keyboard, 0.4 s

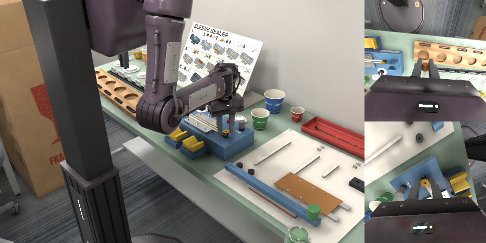R 109 696 1071, 1 100 0, -96 0 -28, 29. L -256 554 1349, 0 100 -1, -64 0 77, 17. Base. Camera 779, -3 52 85, 100 6 0

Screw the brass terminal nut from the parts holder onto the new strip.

R> a3 s2 k1 q41 L> x17
